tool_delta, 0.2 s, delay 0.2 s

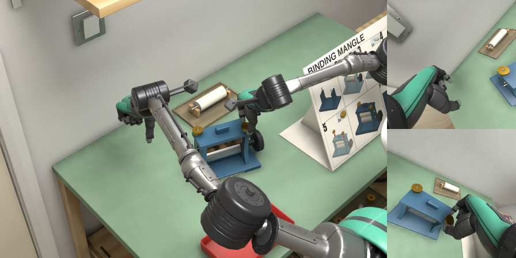R 143 1009 1044, 0 100 1, -31 -1 95, 17, tips 15 25 124, 15 70 126, 6 43 74, -10 40 66, -21 39 59. L -114 955 972, 0 100 0, 43 0 -90, 32, tips 15 -15 124, 15 -79 125, 6 -44 74, -10 -40 66, -22 -39 60. Base. Camera 1967, 0 70 71, 100 -1 0

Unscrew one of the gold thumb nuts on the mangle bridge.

R500500500500500500493t500505500i500494500m500501500r500500500l500500500 L500500500500500500499t500500500i500500500m500500500r500500500l500500500 B500500500
